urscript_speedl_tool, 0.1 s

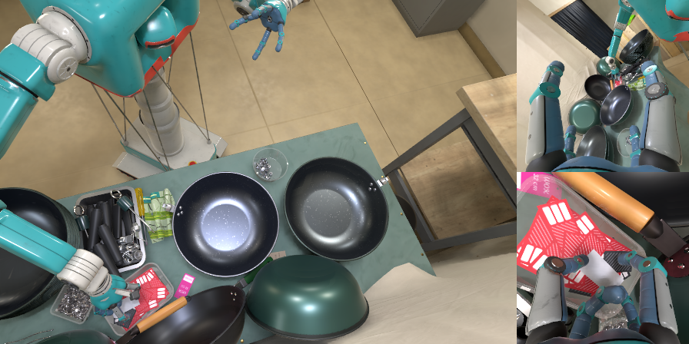R -247 939 -28, 24 90 -36, -85 2 -52, 59, tips 0 -35 123, 36 0 123, 0 37 123, 17 0 79. L 74 615 647, -52 7 -85, -84 11 53, 126, tips 0 73 123, 73 0 123, 0 -73 123, -73 0 123. Camera 987, 12 92 37, 99 -13 0

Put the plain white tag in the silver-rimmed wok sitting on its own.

speedl(in_tool([0.000, 0.000, 0.000, 0.00, 0.00, 0.00]), a=5) # right
rq_move(140) # right
set_thumb([0.000, 0.000, 0.000]) # right
set_index([0.000, 0.000, 0.000]) # right
set_middle([0.000, 0.000, 0.000]) # right
set_ring([0.000, 0.000, 0.000]) # right
speedl(in_tool([0.000, 0.000, 0.000, 0.00, 0.00, 0.00]), a=5) # left
rq_move(0) # left
set_thumb([0.000, 0.000, 0.000]) # left
set_index([0.000, 0.000, 0.000]) # left
set_middle([0.000, 0.000, 0.000]) # left
set_ring([0.000, 0.000, 0.000]) # left
